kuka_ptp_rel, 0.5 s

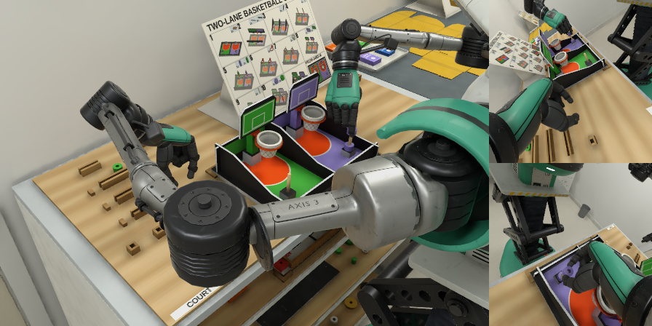R joints 71 47 -67 104 113 -92 -62, 368 -113 96, -16 -9 -98, -52 86 1, 9, tips 15 30 124, 15 63 125, 6 45 64, -10 42 57, -22 41 52. L joints 91 67 -84 82 125 -86 -71, 470 314 130, -14 0 -99, -3 100 0, 14, tips 15 -27 124, 15 -68 125, 7 -44 74, -10 -41 66, -21 -39 59. Torso joints 257. Base. Camera -109 700 707, 57 -54 -62, -69 -72 0

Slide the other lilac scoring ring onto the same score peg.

R: PTP_REL {A1 -0.93, A2 -0.14, A3 -0.43, A4 -0.31, A5 -0.91, A6 0.69, A7 -0.75}
R: GRIP(0.0)
L: GRIP(13.2)
